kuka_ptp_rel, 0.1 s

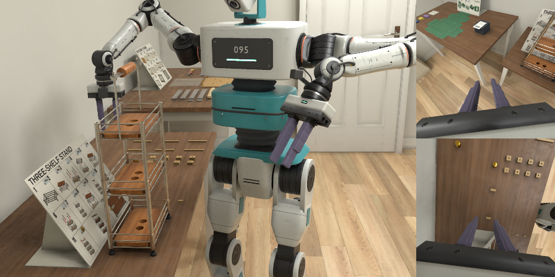R joints 53 132 -82 125 -80 60 -29, 153 -541 241, 0 0 -100, -34 94 0, 44. L joints 116 77 -120 132 68 -48 37, 472 233 321, 57 -30 -77, -46 -89 0, 32. Torso joints 403. Base. Camera 1500 557 729, -85 -43 -31, -44 90 -4

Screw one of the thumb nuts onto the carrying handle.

R: PTP_REL {A1 0.32, A2 0.83, A3 -4.18, A4 -1.14, A5 -0.64, A6 -2.87, A7 -2.95}
